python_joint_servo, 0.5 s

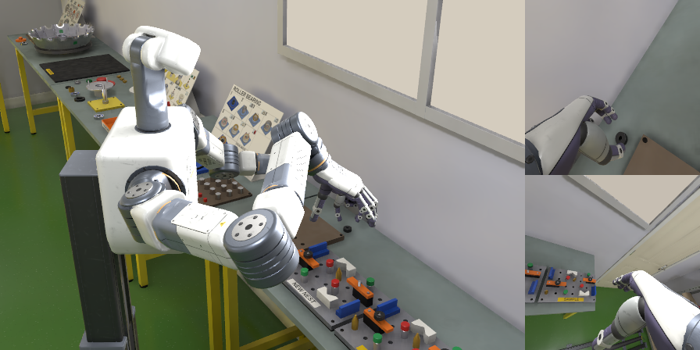R joints 108 50 -81 128 -103 93 -103, 460 -150 454, 0 0 -100, 100 0 0, 96, tips 15 -12 123, 21 106 124, 4 106 125, -13 107 122, -28 104 102. L joints 20 46 -11 61 59 -46 -19, 582 541 47, 2 -1 -100, -100 -1 -2, 44, tips 15 -17 124, 24 -76 125, 6 -76 126, -10 -40 66, -22 -39 60. Torso joints 888. Base. Camera 295 -1302 1126, 0 90 -44, 100 0 -1
right.servo_j([1.884, 0.872, -1.417, 2.243, -1.801, 1.621, -1.793])
right.gripper.move(0.096)
right.move_thumb(0.015, -0.012, 0.123)
right.move_index(0.021, 0.106, 0.124)
right.move_middle(0.004, 0.106, 0.125)
right.move_ring(-0.013, 0.107, 0.122)
right.move_little(-0.028, 0.104, 0.102)
left.servo_j([0.356, 0.804, -0.184, 1.063, 1.036, -0.811, -0.327])
left.gripper.move(0.044)
left.move_thumb(0.015, -0.017, 0.124)
left.move_index(0.024, -0.076, 0.125)
left.move_middle(0.006, -0.076, 0.126)
left.move_ring(-0.010, -0.040, 0.066)
left.move_little(-0.022, -0.039, 0.060)
torso.move(0.888)
base.move(0.000, 0.000, 0.000)

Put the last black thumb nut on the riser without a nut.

right.servo_j([1.885, 0.871, -1.417, 2.242, -1.801, 1.622, -1.792])
left.servo_j([0.390, 0.778, -0.187, 0.951, 1.074, -0.771, -0.433])
left.move_ring(-0.010, -0.040, 0.065)
left.move_little(-0.021, -0.039, 0.060)
